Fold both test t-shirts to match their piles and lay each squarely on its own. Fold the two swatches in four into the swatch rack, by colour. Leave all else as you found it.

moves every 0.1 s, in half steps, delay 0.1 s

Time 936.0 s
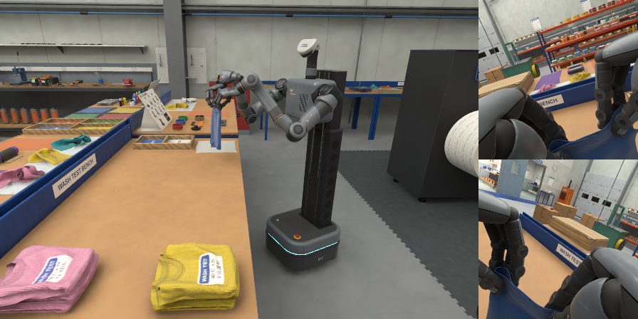C520 R466569669499590457422472444000t516539624i524553626m506553626r487547621e521602749 L476569651464590525592528529000t517458622i524443624m506443624r487448621e575598625

L502498501 B500500426
B499500424
L500498500 B499500422
R503498503 B499500422
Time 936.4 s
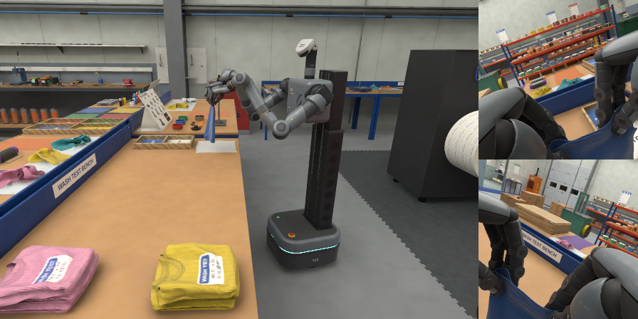C520 R459569703490590458412473462000t516539624i524553626m506553626r487547621e530602770 L466569684471590532596528508000t517458622i524443624m506443624r487448621e556598637

B499500424
B499500429
B499500435
R500500498 B499499443
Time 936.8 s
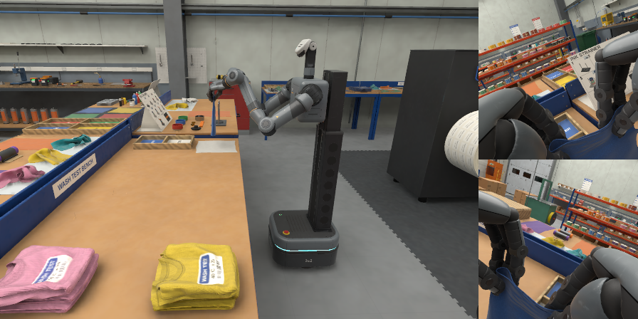C520 R461569740480590462405472483000t516539624i524553626m506553626r487547621e545602789 L463569720479590538595528486000t517458622i524443624m506443624r487448621e540598653

B499499452
L500498496 B499499463
R500498498 L500498494 B499499475
R500498496 B499499487
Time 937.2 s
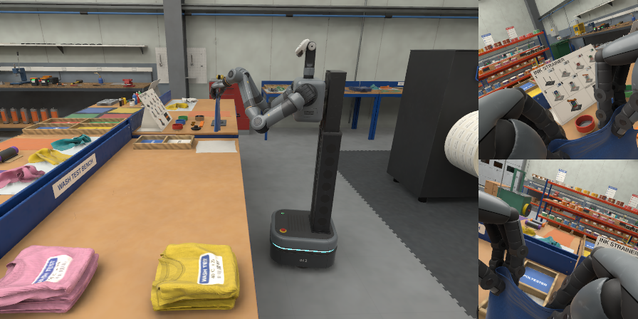C520 R467569764475590465404472498000t516539624i524553626m506553626r487547621e557602799 L466569743485590541592528472000t517458622i524443624m506443624r487448621e532598666

R499500494 L499500492 B503499498
B515499506
B530500515
R489506505 B542501526
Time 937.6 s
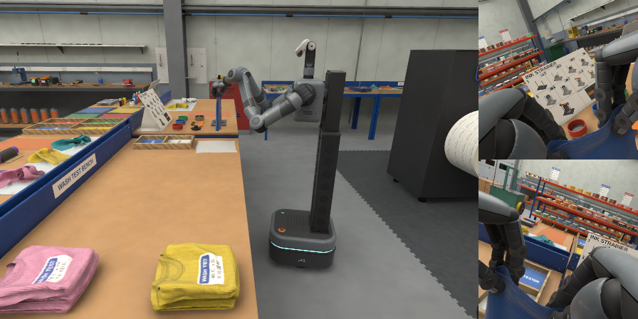C520 R468568768473590466404472501000t516539624i524553626m506553626r487547621e558602801 L466568747485590542591529470000t517458622i524443624m506443624r487448621e528598669

B549502531
L489504493 B550502529
R502498496 B545502526
B533502521
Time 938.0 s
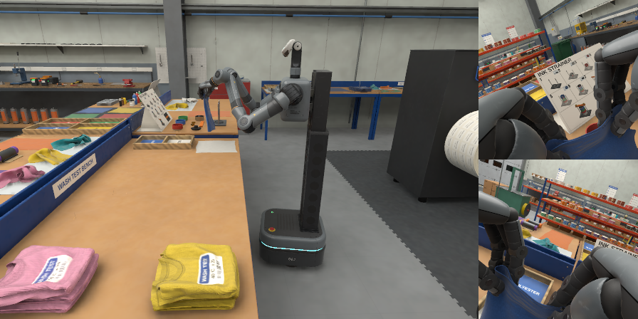C520 R443570762476590464404473496000t516539624i524553626m506553626r487547621e533602800 L442570742484590541593528475000t517458622i524443624m506443624r487448621e512598667

B518501513
R510494504 L510494502
B501501500
B501501498
